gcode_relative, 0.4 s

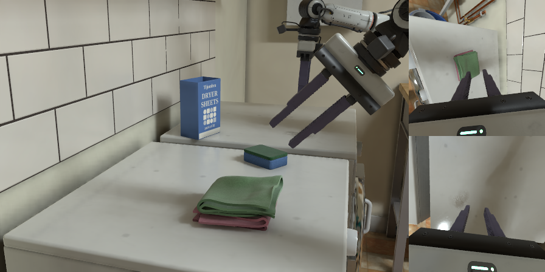R 590 -240 115, 5 0 -100, 0 -100 0, 44. L 549 431 168, 71 2 -71, 71 2 71, 36. Camera 458 1161 358, 30 -92 -27, -95 -31 0

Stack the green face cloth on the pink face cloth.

M2
